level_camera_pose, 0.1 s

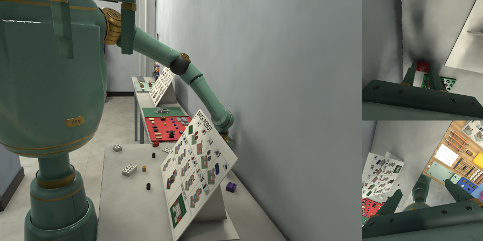R -129 39 429, 0 100 0, -56 0 -83, 110. L 185 546 1014, -2 99 13, -99 0 -15, 31. Base. Camera 567, 2 34 94, 100 -6 0
R468510357500600500444500417110 L546636504498599513401500485031 B500500500

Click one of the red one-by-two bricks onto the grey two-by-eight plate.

L546636504498599513401500485000
